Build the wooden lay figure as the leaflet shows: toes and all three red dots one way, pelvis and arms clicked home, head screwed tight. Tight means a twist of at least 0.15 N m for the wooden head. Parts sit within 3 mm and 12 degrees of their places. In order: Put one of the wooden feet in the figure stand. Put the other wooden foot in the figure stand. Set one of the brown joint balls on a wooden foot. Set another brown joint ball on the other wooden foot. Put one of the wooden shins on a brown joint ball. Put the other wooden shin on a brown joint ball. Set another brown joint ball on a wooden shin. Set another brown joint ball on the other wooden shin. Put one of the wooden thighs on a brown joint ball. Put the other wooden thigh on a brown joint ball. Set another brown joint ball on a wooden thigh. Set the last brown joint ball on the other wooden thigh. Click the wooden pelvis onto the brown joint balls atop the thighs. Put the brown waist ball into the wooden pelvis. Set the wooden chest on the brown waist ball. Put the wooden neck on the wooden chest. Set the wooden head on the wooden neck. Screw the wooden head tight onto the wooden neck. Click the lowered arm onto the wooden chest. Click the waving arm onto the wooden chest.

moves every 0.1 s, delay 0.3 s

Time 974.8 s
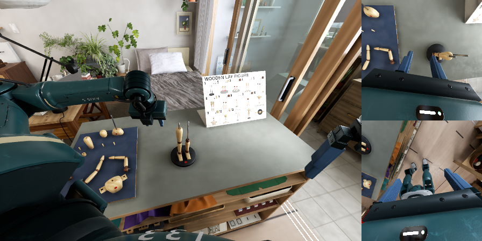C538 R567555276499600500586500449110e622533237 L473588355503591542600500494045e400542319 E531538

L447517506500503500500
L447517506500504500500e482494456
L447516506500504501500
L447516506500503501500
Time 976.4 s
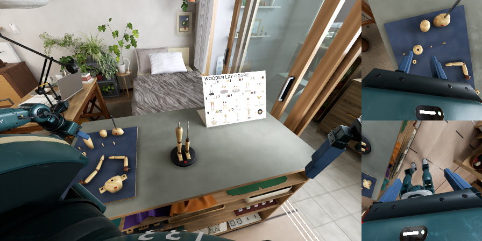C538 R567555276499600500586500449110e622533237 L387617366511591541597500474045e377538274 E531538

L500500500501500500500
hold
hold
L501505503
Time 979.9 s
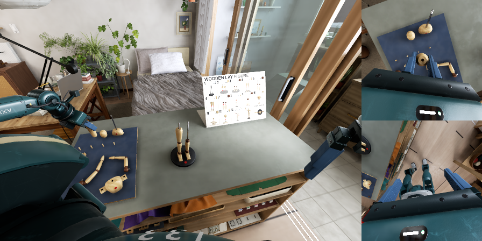C538 R567555276499600499586500449110e622533237 L403605369515591540593501464028e378537277 E531538

L554478494499510500500
L554477494500511499500
L554478494500511499500
L554477494500510500500
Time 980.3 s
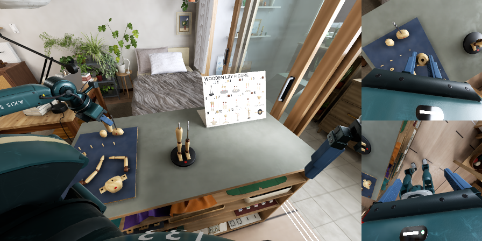C538 R567555276499600500586500449110e622533237 L426595367520591537587501450028e379538281 E531538

L554477493500510500500
L554477493500510500500
L554478494500510499500
L555480493500511499500
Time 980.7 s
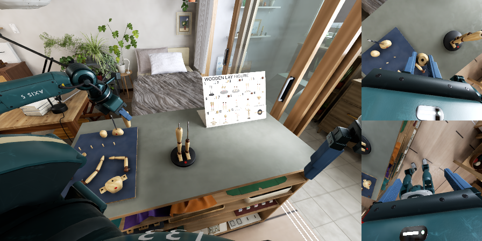C538 R567556276499600500586500449110e622533237 L449585364526591533578501437028e382539292 E531538

L556482493500511500500
L557485493500511500500
L557489493500510499500
Re500501500 L554493493500509499500e538497533
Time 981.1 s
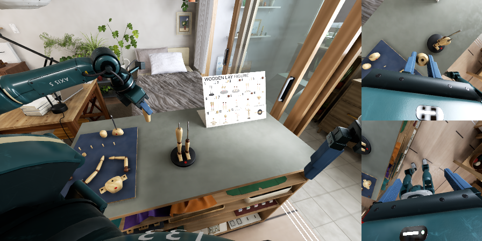C538 R567556276499600500586500449110e622533237 L472576361531591529567501426028e391540308 E531538

L549497494500509500500
L536504496501507500500
L521510497500504499500
L509508498
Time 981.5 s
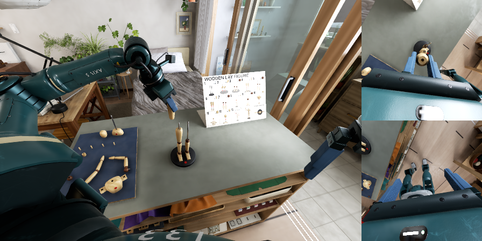C538 R567555276499600500586500449110e622533237 L495571358535591524556500417028e406540325 E531538

L502503500
hold
hold
hold
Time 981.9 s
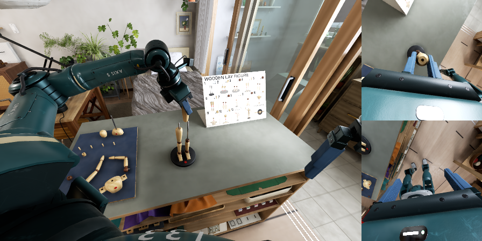C538 R567555276499600500586500449110e622533237 L506573357537590522550500413028e414540330 E531538

L501500501
L502501503500500501500
L503502504
L503502504
L503501504
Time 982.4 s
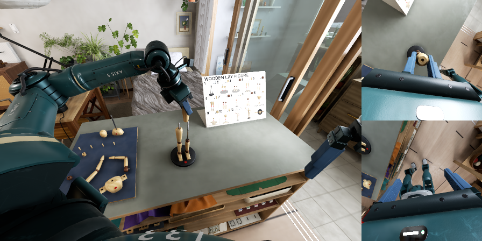C538 R567555276499600500586500449110e622533237 L506573357537590522550500413028e414540330 E531538

L503501504
L503502504
L503502504
L502502503
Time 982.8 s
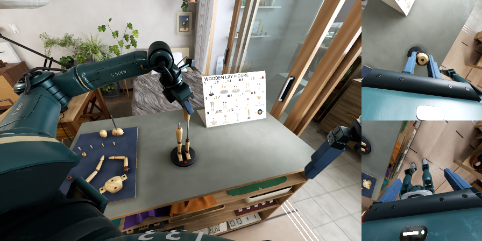C538 R567555276499600500586500449110e622533237 L508574359536591522550501413028e416541331 E531538

L502503502
L501504501
L501505500
L500505500
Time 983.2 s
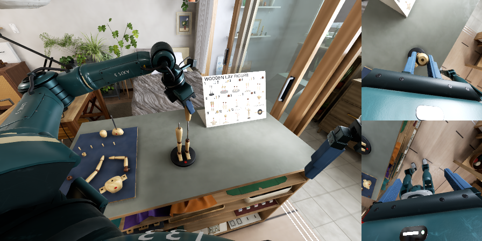C538 R567555276499600500586500449110e622533237 L509575361536591522550501413028e417541332 E531538

L500505500500500501500
L499505500
L500505500
L500503500
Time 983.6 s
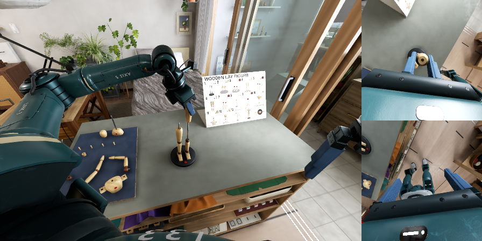C538 R567555276499600500586500449110e622533237 L509577361536591522550501413028e417542332 E531538

hold
hold
L500509500
L500519500
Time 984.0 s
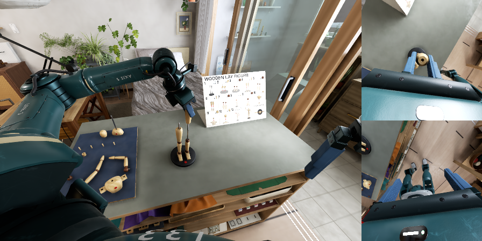C538 R567555276499600500586500449110e622533237 L509579361535591522550501413028e418542332 E531538

L500528500
L500534500
L500536500
L500533500
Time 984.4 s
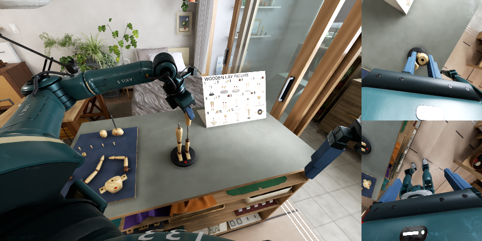C538 R567555276499600500586500449110e622533237 L509583361535591521550501413028e417543332 E531538

L500526500
L500518500
L500509500
L500503500500500500514
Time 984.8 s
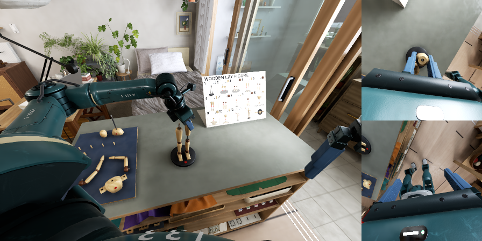C538 R567555276499600500586500449110e622533237 L509597361535591521550501413028e417548331 E531538

L500500500500500500508
hold
hold
hold
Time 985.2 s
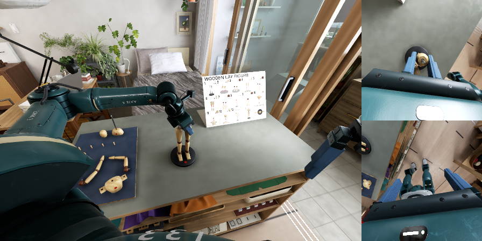C538 R567555276499600500586500449110e622533237 L509602361535591521550501413031e417550331 E531538

hold
L496490498e494492498
L491478495
L486466492
L481459489500500500503
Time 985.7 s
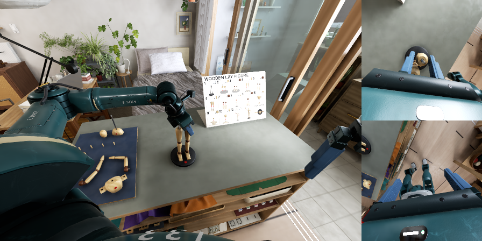C538 R567555276499600500586500449110e622533237 L509602361535591521550501413036e417550331 E531538

L471462486500497500500
L461472484500493500496
L453493485500490500500
L450512486499488500500
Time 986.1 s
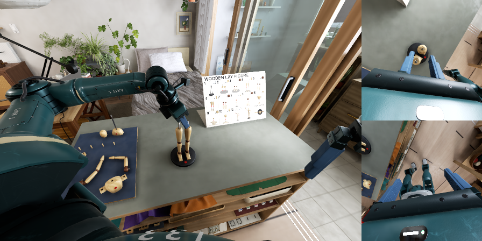C538 R567555276499600499586500449110e622533237 L502587357536591522550501414039e411545328 E531538

L449523487499487500500
L449525487500486500500
L448524486500486500500
L448522486500487500500
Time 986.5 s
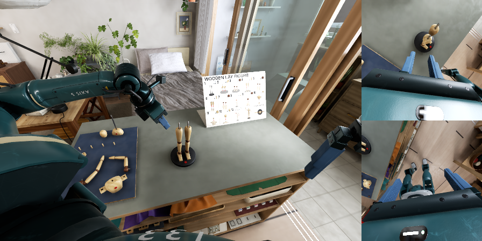C538 R567555276499600499586500449110e622533237 L482586350532591527563501422034e396541314 E531538

L448521486499487500500e478489445
L448521486499487501500
L448520486500487501500
L447521485500487501500
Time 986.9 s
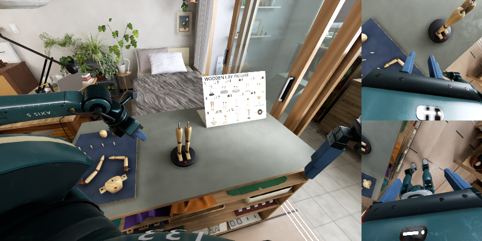C538 R567555276499600499586500449110e622533237 L460596345527591533577501436034e382537293 E531538

L447520486500486500500
L447520486500486500500e501490457
L447520486500487500500e503492461
L447520486500487500500e504493465
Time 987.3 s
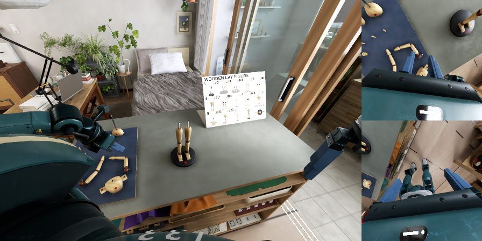C538 R567556276499600499586500449110e622533237 L438605339519591537588501453034e377532270 E531538

L447520485500486500500e505494471
L448520485500486500500e505497477
L448521486500487500500e504496483
L449521486500487500500e504490496
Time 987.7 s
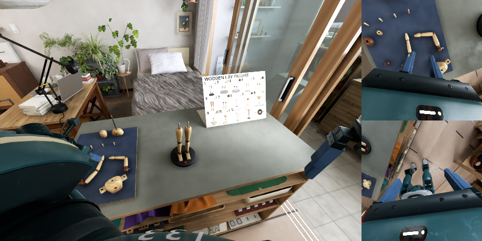C538 R567555276499600500586500449110e622533237 L416613333512591541596500471034e378528253 E531538

L452522488499488501500e501490503
L459522492500489501500e499493513
L474522499500493500500e496502514
L487520503500497500500e496511512
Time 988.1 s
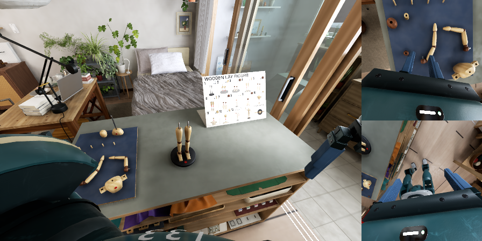C538 R567555276499600500586500449110e622533237 L394622327504591542600500491034e380525246 E531538

L496512504
hold
hold
hold
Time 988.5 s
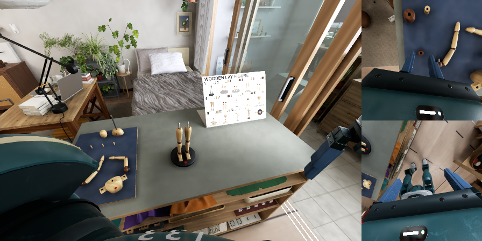C538 R567555276499600499586500449110e622533237 L384631326500591542600500499034e379525252 E531538

L500505503
L500510505
L500513506
L500513506
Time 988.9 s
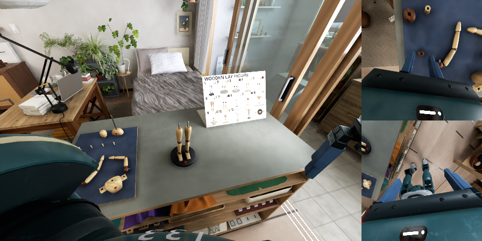C538 R567555276499600500586500449110e622533237 L384631326500591543600500499034e379526252 E531538

L500512506
L500510505
L500506503
hold
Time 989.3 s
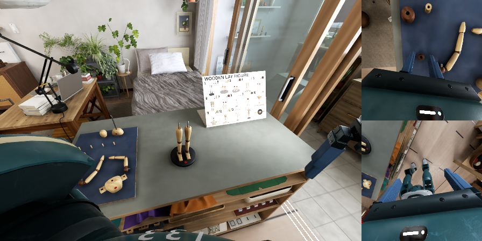C538 R567555276499600500586500449110e622533237 L384637329500591542600500499034e378531255 E531538

hold
L501500500500500500480
hold
L500500500
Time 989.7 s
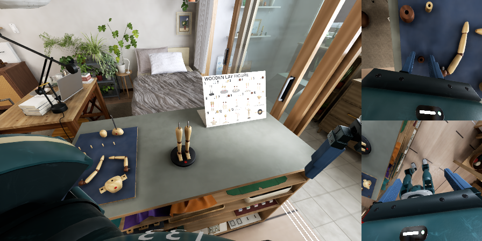C538 R567555276499600500586500449110e622533237 L384639330500591542600500499034e377534256 E531538

hold
hold
hold
L500489500500500500495
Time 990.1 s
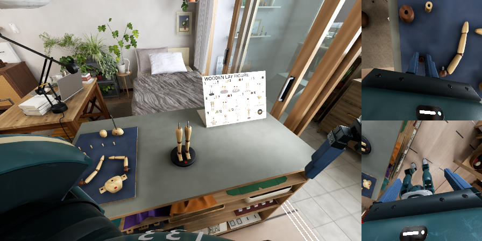C538 R567555276499600500586500449110e622533237 L385639330500591542600500499018e377534256 E531538

L503479501
L517474503
L532474507
L543476510
L547479511
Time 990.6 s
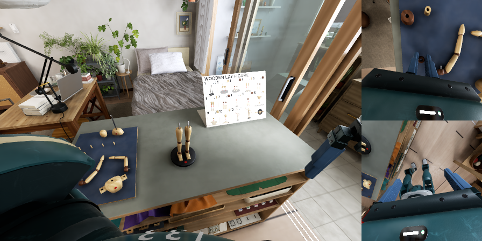C538 R567555276499600500586500449110e622533237 L385634330500591542600500499018e378530255 E531538

L550480512
L550480512
L550480512
L550480512500499499500
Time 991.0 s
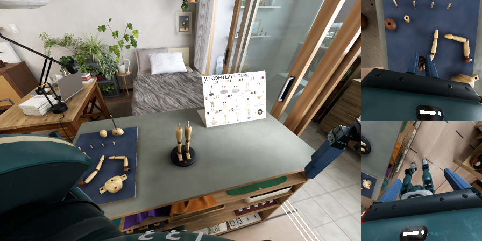C538 R567555276499600500586500449110e622533237 L401624334500591542600500499018e378532253 E531538

L550479512
L550480511
L551480511
L550480511
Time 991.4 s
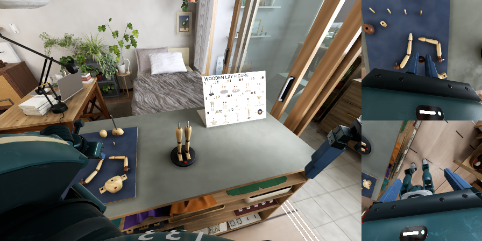C538 R567555276499600500586500449110e622533237 L423615339500591542600500500018e377537263 E531538

L550479511
L551479511
L550479512
L550479512
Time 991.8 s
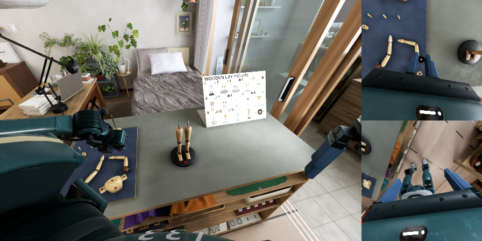C538 R567555276499600500586500449110e622533237 L441608343500591542600500500018e379541284 E531538

L549478511
Re500501500 L549477510500500499500e541490546
L549477510
L548477511
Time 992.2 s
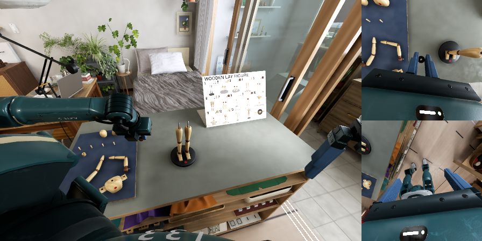C538 R567555276499600500586500449110e622533237 L462599348499591542600501500018e392541310 E531538

L545478510
L540480509
L530490506
L519500504
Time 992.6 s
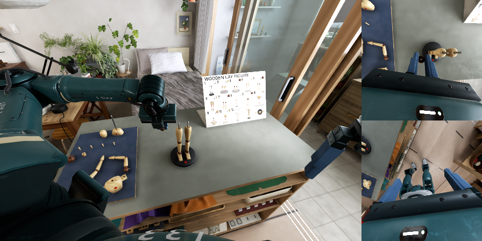C538 R567555276499600500586500449110e622533237 L485588353500591542600500500018e410537327 E531538

L508504502
L502502501
hold
hold
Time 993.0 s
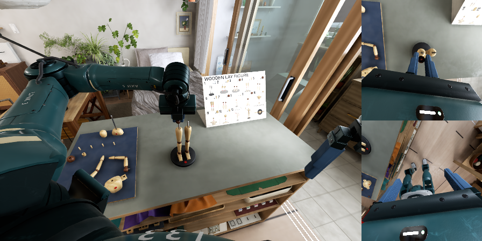C538 R567555276499600500586500449110e622533237 L498583356499591542600501500018e423535335 E531538

hold
L499500502
L499501504
L499501505
L500502505
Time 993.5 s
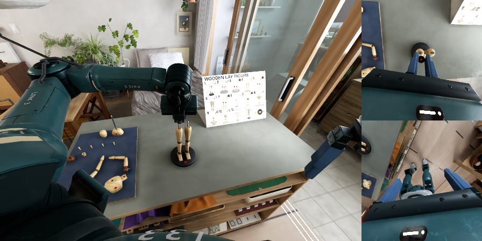C538 R567555276499600500586500449110e622533237 L499584356500591542600500500018e424535335 E531538

L500501505
L499501505
L499502505
L499504504
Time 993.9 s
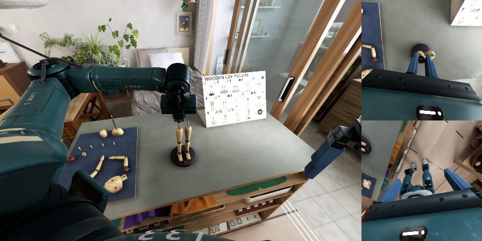C538 R567555276499600500586500449110e622533237 L499584358500591542600500500018e424535335 E531538

L500505502
L500505500
L501505500
L500505500
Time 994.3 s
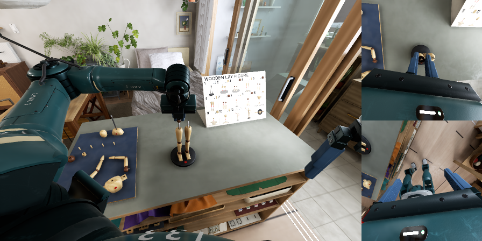C538 R567555276499600500586500449110e622533237 L498585360500591542600500500018e423536335 E531538

L500505500
L500505500
L500503500
hold
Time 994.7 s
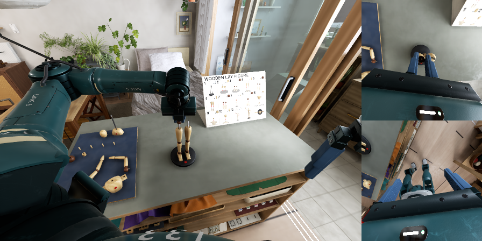C538 R567555276499600500586500449110e622533237 L498587360500591542600500500018e423536335 E531538

hold
L500505500
L500510500
L500512500
L500509500
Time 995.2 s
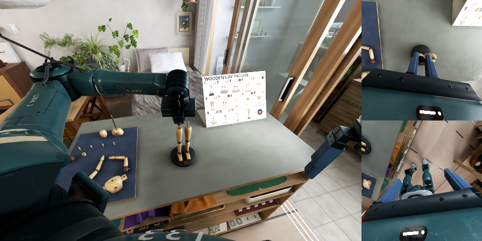C538 R567555276499600500586500449110e622533237 L498588360500591542600500500018e423537335 E531538

L500506500
L500502500500500500514
L500500500500500500508
hold
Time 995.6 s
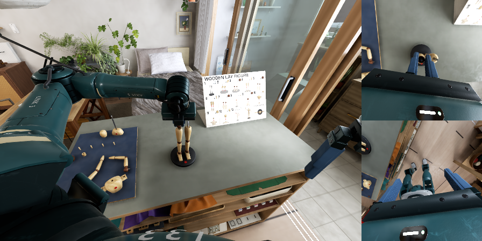C538 R567555276499600500586500449110e622533237 L498592360500591542600500500018e423539335 E531538

hold
hold
hold
L501490496e501492500
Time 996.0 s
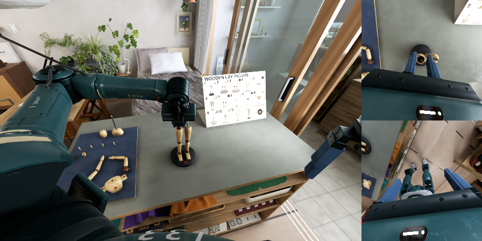C538 R567555276499600500586500449110e622533237 L498593360500591542600500500026e424539335 E531538

L500479491500500500509
L493470486500498499500
L484470485499494499500
L469491494499488499500
L457515504498483499500
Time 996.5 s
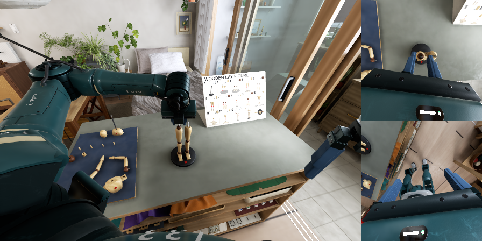C538 R567555276499600500586500449110e622533237 L498587357500591543600500500033e423536335 E531538

L450529507498480499500
L450530505498480499500
L450529500498481499500
L450528497498481499500
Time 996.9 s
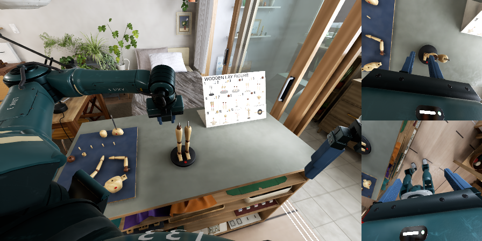C538 R567555276499600500586500449110e622533237 L484586356494591540598498519035e414536330 E531538

L449528493499481500500
L449527490499482500500
L449526486499482500500
L450524483499481500500
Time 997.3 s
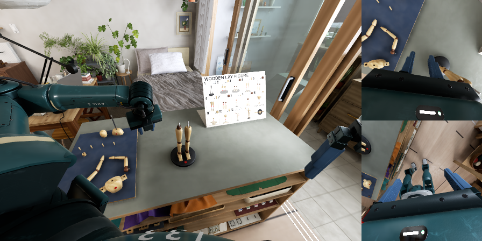C538 R567555276499600500586500449110e622533237 L463599356484593535589498546035e400541320 E531538

L451523479499481501500
L452522476499482501500e480498465
Re500501501 L453520473499482501500e481499462
L454518469499482501500
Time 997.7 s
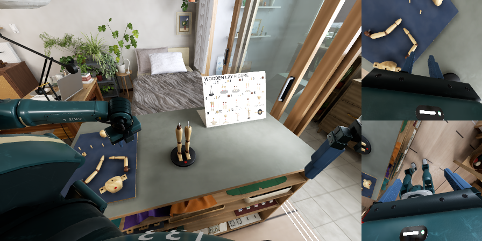C538 R567555276499600500586500449110e622533237 L441610349476593528572498569035e389542306 E531538

L456516466500482501500
L457515463499482502500
L459513461500481502500e491494459
L461511459500481502500
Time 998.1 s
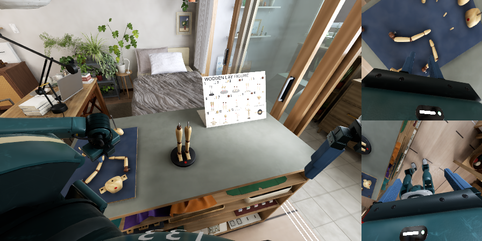C538 R567555276499600500586500449110e622534237 L422618337468593519552500586035e381541290 E531538

L463509456500481502500
L465508454500482502500
L469509456501483502500e501491459
L473511462501485502500
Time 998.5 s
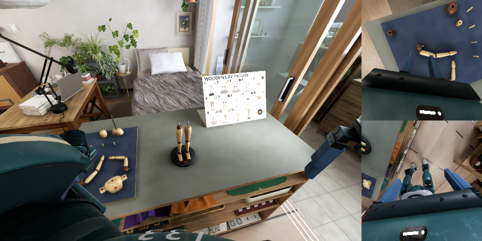C538 R567555276499600499586500449110e622534237 L405623320462592510526501597035e377538272 E531538

L479514475500490502500
L485515487500495501500
L493510496
L498504499
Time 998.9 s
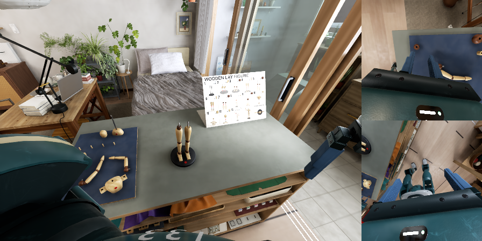C538 R567555276499600500586500449110e622534237 L392628303458591501503500600035e377534256 E531538

hold
hold
L497505500
L495510499
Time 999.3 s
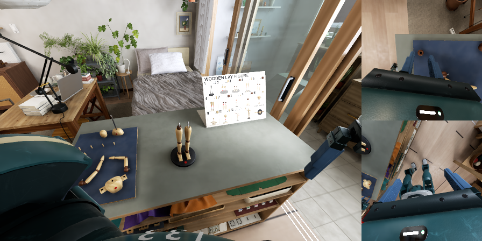C538 R567555276499600500586500449110e622534237 L389631301458591500500500600035e377534254 E531538

L494513499
L494513499
L494512500
L495511500
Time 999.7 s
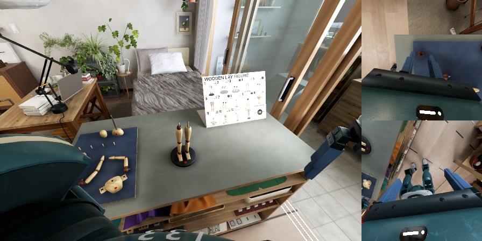C538 R567555276499600500586500449110e622534237 L388634300458591500500500600035e377534255 E531538

L497506500
L499502500
hold
L500500500500500500479
